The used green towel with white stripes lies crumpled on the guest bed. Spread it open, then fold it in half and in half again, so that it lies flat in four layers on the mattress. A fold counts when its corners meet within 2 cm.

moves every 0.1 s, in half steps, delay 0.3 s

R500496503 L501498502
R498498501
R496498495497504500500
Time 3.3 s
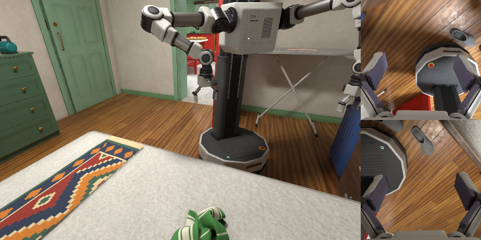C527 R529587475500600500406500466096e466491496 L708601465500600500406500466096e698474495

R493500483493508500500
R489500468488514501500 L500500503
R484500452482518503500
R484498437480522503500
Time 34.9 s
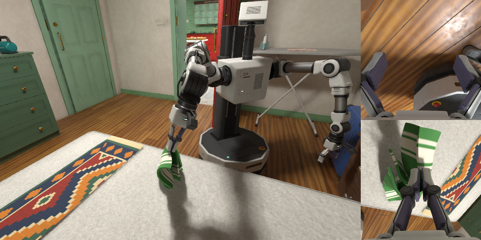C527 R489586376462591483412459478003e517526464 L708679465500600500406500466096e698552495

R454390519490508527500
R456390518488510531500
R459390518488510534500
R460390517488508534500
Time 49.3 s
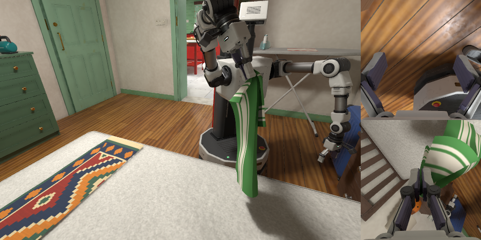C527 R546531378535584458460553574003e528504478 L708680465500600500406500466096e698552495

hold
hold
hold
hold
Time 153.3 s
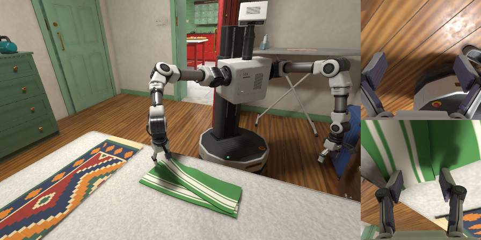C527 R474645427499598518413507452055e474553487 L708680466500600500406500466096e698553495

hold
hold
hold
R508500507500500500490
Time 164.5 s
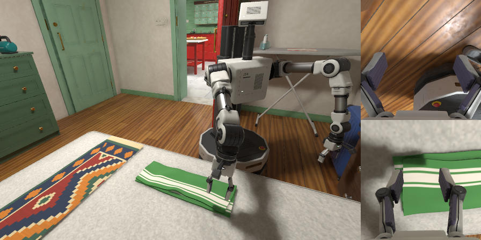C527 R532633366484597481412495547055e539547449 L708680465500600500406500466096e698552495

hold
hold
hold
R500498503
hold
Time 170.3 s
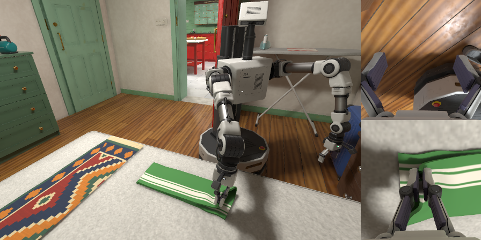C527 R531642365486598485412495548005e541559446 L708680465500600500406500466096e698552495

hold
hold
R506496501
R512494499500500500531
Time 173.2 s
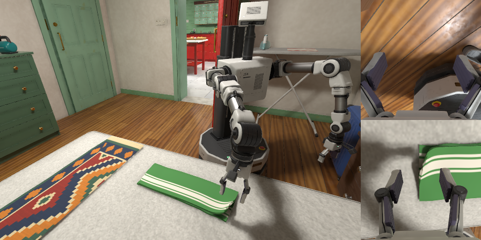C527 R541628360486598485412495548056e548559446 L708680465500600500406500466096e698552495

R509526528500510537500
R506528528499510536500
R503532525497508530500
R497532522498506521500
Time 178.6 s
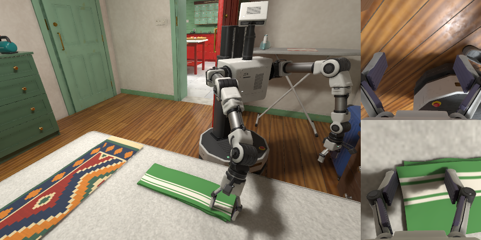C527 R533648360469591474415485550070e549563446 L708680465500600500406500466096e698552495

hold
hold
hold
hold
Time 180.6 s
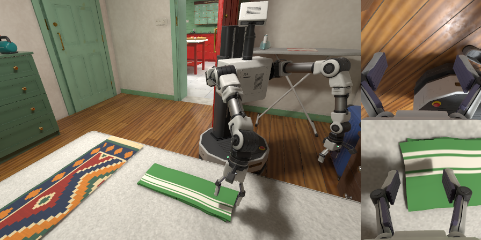C527 R539638368478596482412489546064e547549448 L708680466500600500406500466096e698552495

R500498503
R498512501
R502542499
R502560499
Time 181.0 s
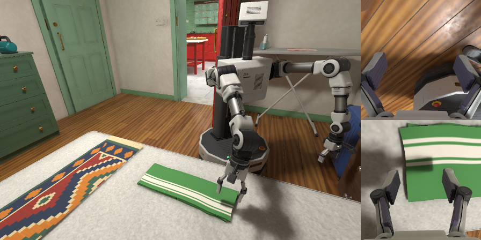C527 R541639370481597486411489545064e547549448 L708680465500600500406500466096e698552495

R502552499
R495528504500500500481
R490506510500500503500
R484506512502500503474
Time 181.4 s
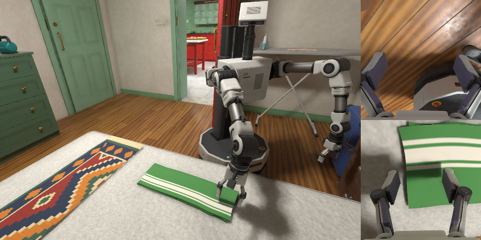C527 R541646369481597487411488545064e548555447 L708680466500600500406500466096e698552495

R484508512501500502500
R486510508500500500500
R489510508500500500500
hold
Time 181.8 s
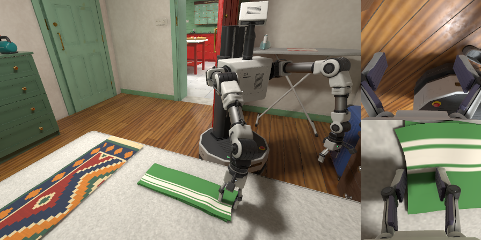C527 R541648370480597486411488544041e548557446 L709679466500600500406500466096e698552495

hold
hold
R492506506495496486493
R489502508487494472490
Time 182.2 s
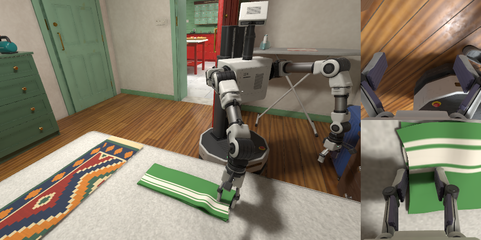C527 R539648370481597486411489545041e546555447 L708680466500600500406500466096e698553495

R486498511482490459490
R486500511480490455500
R487502510485492466495
hold
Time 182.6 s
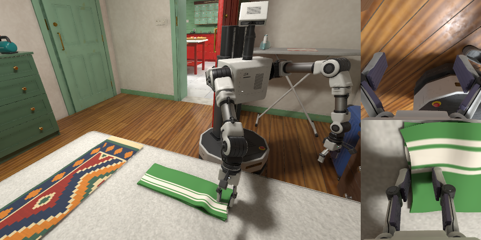C527 R538647371492598480410501543033e542552448 L708680466500600500406500466096e698553495

hold
R498508504
hold
R496508505499500498492
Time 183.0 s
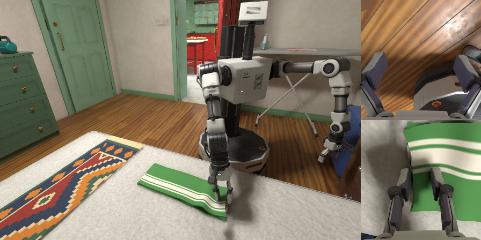C527 R537646372511595472410521537030e531547451 L709679466500600500406500466096e698553495

R494508505496498495500
R493510508506502508490
R495512506520508537500
R498516504532514563490
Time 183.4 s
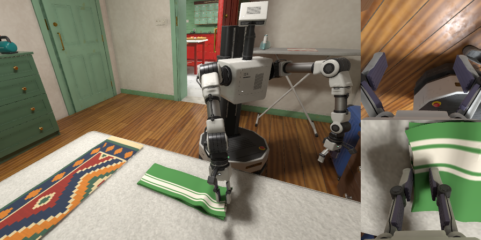C527 R536646372512595472410522537025e530547451 L708680466500600500406500466096e698553495

R497516502536518575490
R494516505535518574492
R495512506522512551492
R496510508511506524493
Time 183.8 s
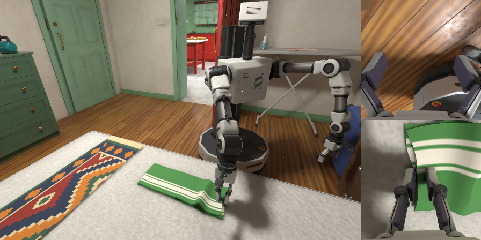C527 R536646372485598485410493543017e539550448 L709680466500600500406500466096e698553495

R496508508503502508494
R495508506500500503494
R496508505500500500494
R496508505500500500495
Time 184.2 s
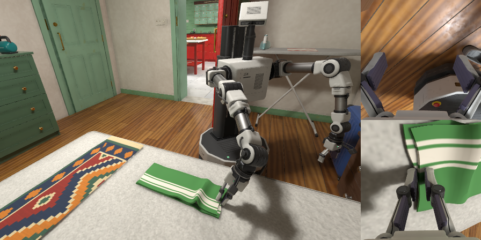C527 R535647372458591499420463547011e553567445 L708680466500600500406500466096e698552495

hold
hold
R496508505
R496508505498500494504
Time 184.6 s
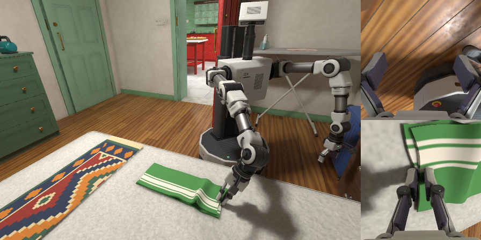C527 R536647372456590499420462546011e554568445 L709679466500600500406500466096e698552495

R495506506491496482500
R495504506486494468508
R495504506483492460500
R496500505482492459510
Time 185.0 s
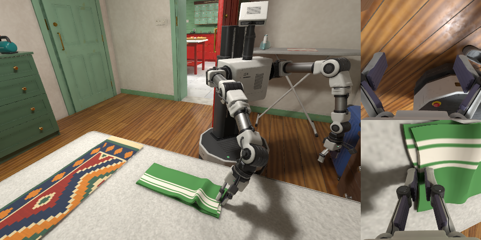C527 R535647372458591498419464546011e554567445 L708680466500600500406500466096e698553495

R496502505480490460500
R495496504484492465500
R497498502489496478500
hold
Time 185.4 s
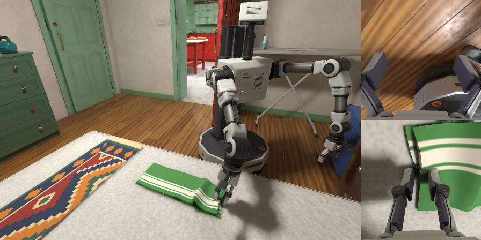C527 R535647372481597486411489544022e544554447 L708680466500600500406500466096e698553495

R501502502498498497492
hold
hold
hold
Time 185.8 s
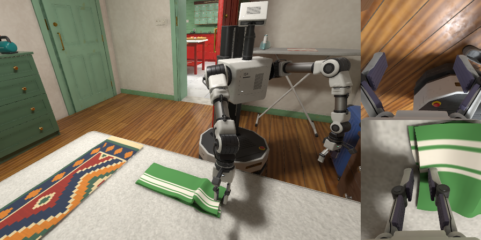C527 R535646372493598480410503543022e537549449 L708679466500600500406500466096e698552495

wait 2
R513502498
R527502490
R537504485
R538502484
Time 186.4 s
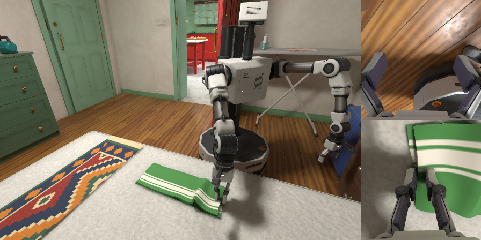C527 R534646372494598480409503542014e536549449 L708679466500600500406500466096e698552495

R538502487
R536502488
R524502492
hold
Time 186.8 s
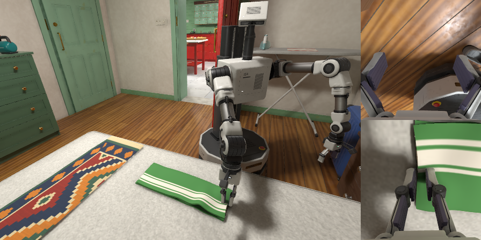C527 R541646369494598480409503542014e541551448 L708679466500600500406500466096e698552495

hold
hold
R500484503500500500506
R498468504501502502540
R489468506504504509540
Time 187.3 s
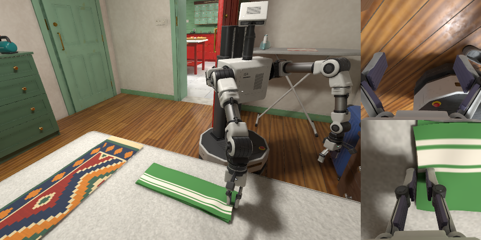C527 R545646368494598480409503542014e545553447 L708679466500600500406500466096e698552495

R480480507507504517529
R485494506506504515500
R494498505503502508500
hold
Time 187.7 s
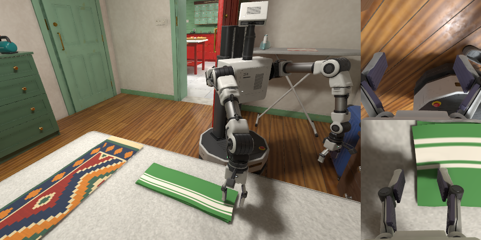C527 R544643368492598481410501543058e545551448 L708680466500600500406500466096e698552495

hold
hold
hold
hold
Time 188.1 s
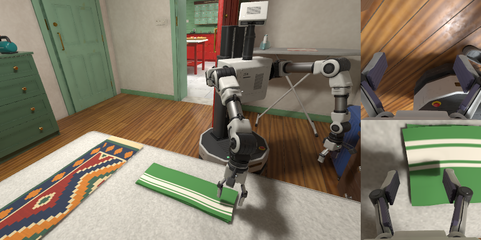C527 R542642369485598484410493544066e546552447 L708679465500600500406500466096e698552495

R501498502
hold
R501500502
R501498502
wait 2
R500514503
R500532503
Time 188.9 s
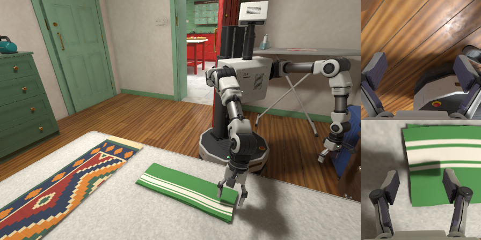C527 R542642368485598484410493544066e546552447 L708679465500600500406500466096e698552495

R500540503
R501530502500500500500
R502516503
R499508506500500500479
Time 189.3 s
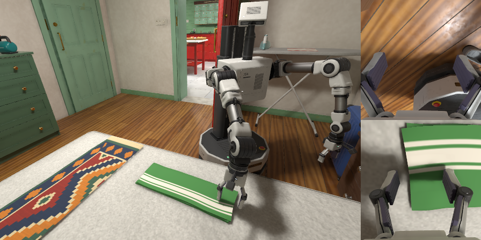C527 R542647368485598484410493544066e547555447 L708679466500600500406500466096e698552495

R492504509501500502500
R484500512502502503472
R484504512502502503500
R489508508
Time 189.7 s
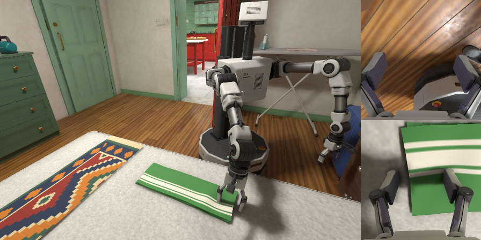C527 R542648368484597484410493544064e547558446 L708679466500600500406500466096e698552495

R492506509
hold
R496506505
hold
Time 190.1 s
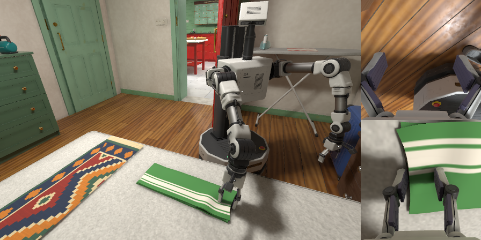C527 R540648369482597485411490544040e547556447 L709680466500600500406500466096e698553495

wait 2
R494504505493496483495
R490500507486492468500
R487496510478490454493
R487496510477488452500
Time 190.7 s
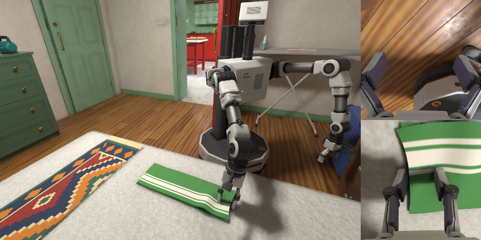C527 R540648370483597485411491544041e546556447 L708680465500600500406500466096e698553495

R488500507485492466500
R492504503494496485500
hold
R500506503499500498500
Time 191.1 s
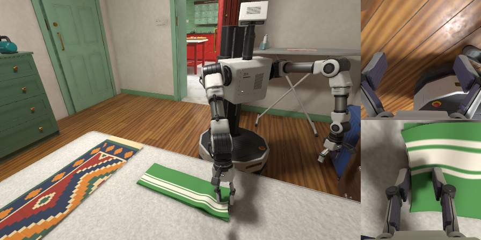C527 R538646371511595472410521537034e533548450 L708679466500600500406500466096e698553495

hold
hold
R495506504498498494493
R492506506494498489490
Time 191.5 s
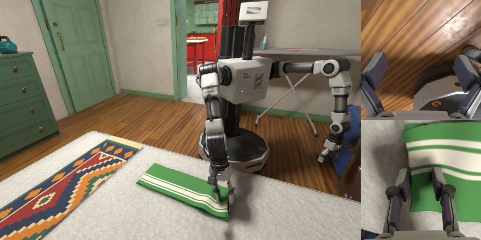C527 R538645371515595471410525536034e530548451 L708680466500600500406500466096e698553495

R490506507
R492508506498500497497
hold
R496508505501500502500
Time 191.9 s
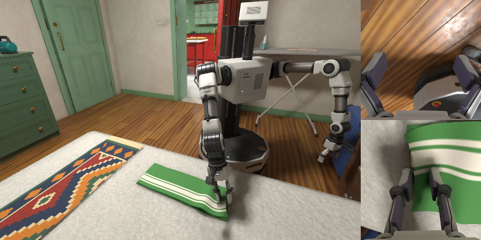C527 R537645371519593469411530535026e528547451 L708680466500600500406500466096e698553495

hold
hold
hold
R496504505495496486500
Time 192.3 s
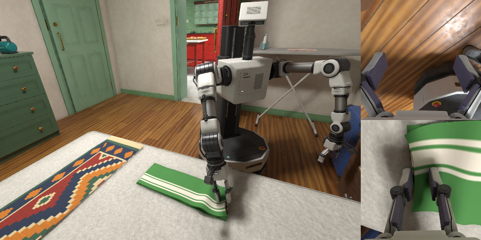C527 R536645371519593469411530535025e527547452 L708679466500600500406500466096e698553495

R495502506489492471500
R493500508483490460500
R493500508482490459500
R493502508479490458500
R495500506480490460500
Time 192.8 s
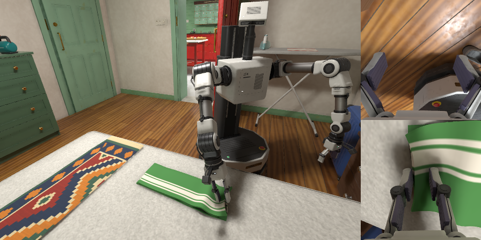C527 R536645372527590466413538532024e523547453 L708680465500600500406500466096e698553495

R495502504485494473500
R498502501493498488500
hold
hold
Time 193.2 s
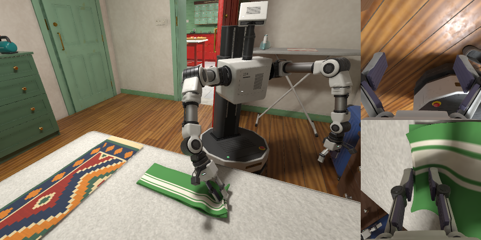C527 R534644373552575458425563520023e513552455 L708679466500600500406500466096e698553495

hold
R504502502507502512500
R505502504515506527500
R505502504517508537500
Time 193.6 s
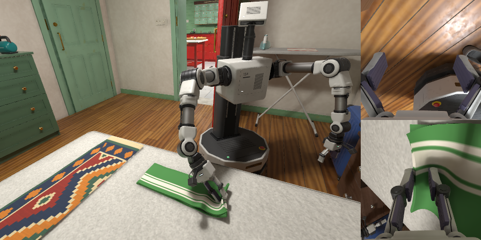C527 R534644373556571457429568518023e512554455 L708679466500600500406500466096e698553495

R505504504517508537496
R504506502517508537500
R506510501519510539500
R506512501519510539500
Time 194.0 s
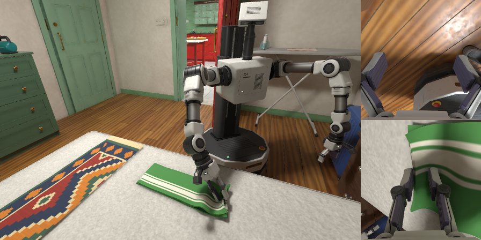C527 R535644373542582461419553526023e515550455 L708680466500600500406500466096e698553495

R506512501519508539500
R506512501519508539500
R506512501517508537500
R504512502512506526500
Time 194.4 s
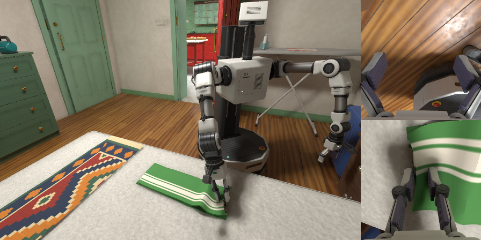C527 R536645372519593470411529535021e525546452 L708679466500600500406500466096e698553495

R501508504
R499508506502502503500
hold
hold
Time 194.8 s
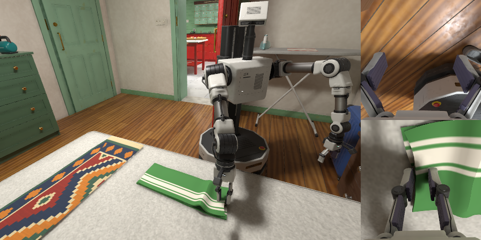C527 R537646372498597478409508541022e536548449 L708680465500600500406500466096e698553495

R498504507495498486500
R496502508488494474500
R494500509485492466500
R496502508484492465500
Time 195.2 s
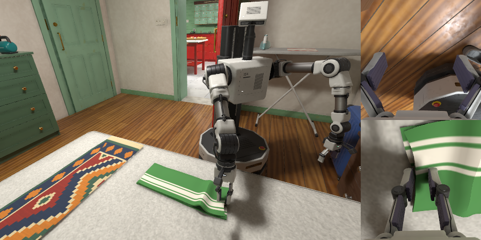C527 R537646372498598478409507541022e537548449 L708679466500600500406500466096e698552495

R498500507484492465500
R498500507484492465500
R496500505483492463500
R495500506483492463500
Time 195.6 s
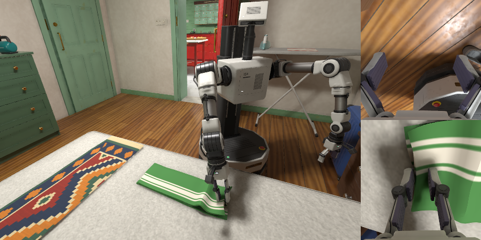C527 R536645372520593469411530534022e527546452 L708679466500600500406500466096e698553495

R495500506483492463500
R496500505483490463500
R496500505483490463500
R496500505483492463500
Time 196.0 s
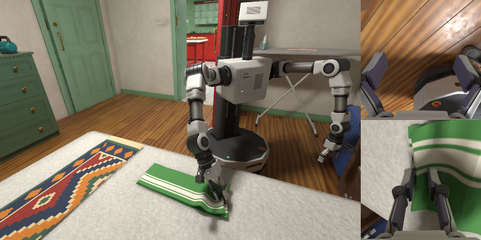C527 R535645373542582461419553526021e517548454 L708679466500600500406500466096e698553495

R496500505483492463500
R495500504482492466500
R497500502488494477500
hold
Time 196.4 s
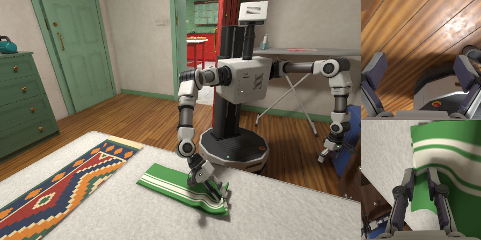C527 R534644374562565456433573515020e510554456 L708679466500600500406500466096e698553495

R501500502498500497500
hold
R501500502
R504500502503502508506
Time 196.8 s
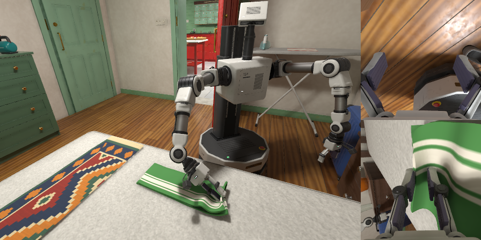C527 R534644374571554455443582508019e508561455 L708679466500600500406500466096e698553495

R508500501510504520500
R512500499515508531500
R510500497517508537500
R509502498517508540500
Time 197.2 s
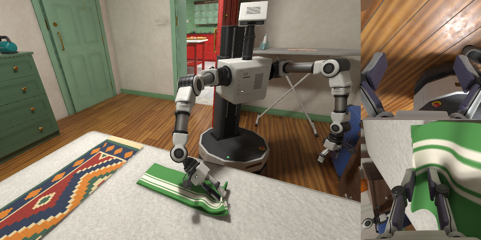C527 R534644374569556454441580509024e509561455 L708679466500600500406500466096e698553495

R507504500519508539500
R510504497519510539500
R515504494519510539500
R518504491517510540500
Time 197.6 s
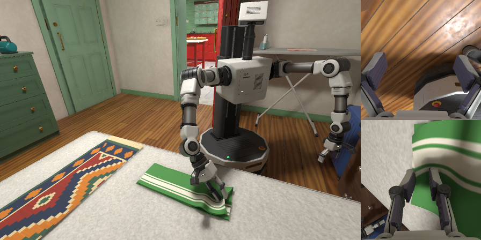C527 R535645373551575459425563520024e512552455 L708679466500600500406500466096e698553495

R520504490517510540500
R520506490519510539500
R520508490519508539500
R520510493519508539500
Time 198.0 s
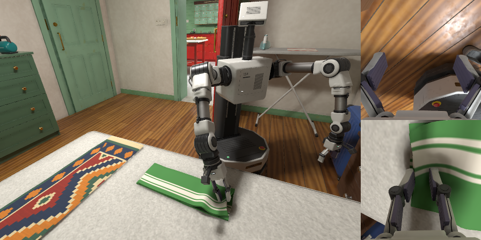C527 R538646372528590466413539532025e522547453 L708679466500600500406500466096e698553495

R520510493519510539500
R518508494515508531500
R518508494
R513506498502502506500
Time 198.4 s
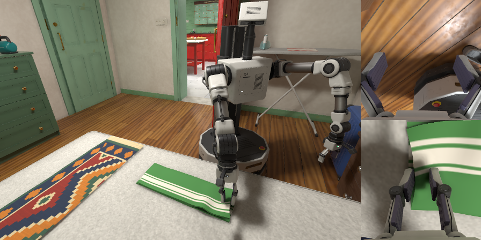C527 R541646370502597476409512540025e537549449 L708679466500600500406500466096e698553495

R507506500
hold
hold
hold
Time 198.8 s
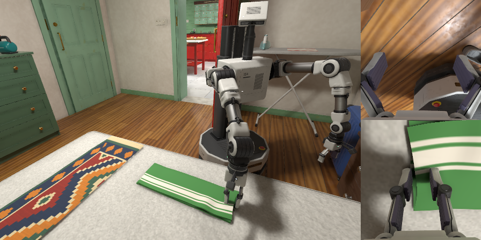C527 R544647369490598481410499543026e546553447 L708679466500600500406500466096e698553495

hold
R497486502500500500512
R491470502500500500540
R480472503502502503540
